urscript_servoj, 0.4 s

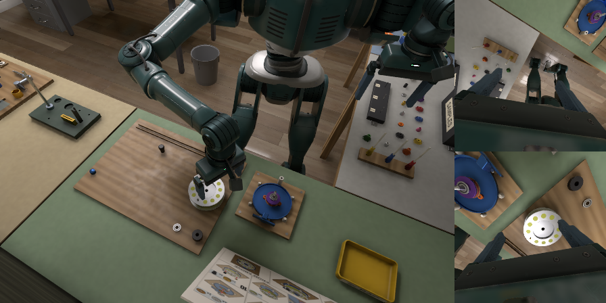R joints 72 33 -80 92 -105 90 10, 488 -140 88, 1 0 -100, 74 -67 0, 110. L joints 98 65 -72 139 -68 103 -102, 279 221 277, 0 0 -100, 0 -100 0, 110. Torso joints 405. Base. Camera 802 -73 681, -58 -10 -81, -19 98 2
servoj([1.2536, 0.5773, -1.3932, 1.6022, -1.8405, 1.5772, 0.1674]) # right
rq_move(1) # right
servoj([1.7172, 1.1279, -1.2645, 2.4258, -1.1914, 1.8030, -1.7885]) # left
rq_move(0) # left
set_torso([0.405])
set_base([0.000, 0.000, 0.0000])

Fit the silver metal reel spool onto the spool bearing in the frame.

servoj([1.2429, 0.6749, -1.4196, 1.6017, -1.8316, 1.5204, -0.2803]) # right
servoj([1.7176, 1.1268, -1.2648, 2.4260, -1.1914, 1.8037, -1.7873]) # left
